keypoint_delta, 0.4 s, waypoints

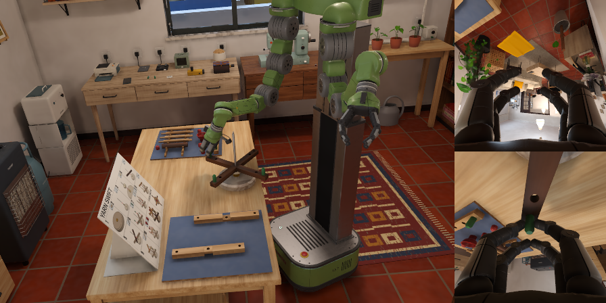R -166 919 1624, -39 90 21, -43 2 -90, 11, tips 18 -14 146, 18 13 147, -18 7 144, -18 -6 144. L 340 570 1011, -30 70 -65, 91 0 -42, 37, tips 19 27 146, 18 -26 146, -18 -26 146, -18 26 147. Base. Camera 1032, -4 50 87, 100 7 0

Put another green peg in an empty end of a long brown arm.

R500500500502500504498500496t500498500i500502500m500501500r500499500 L500499500496501501504501497t500498500i500501500m500501500r500500500 B500500500
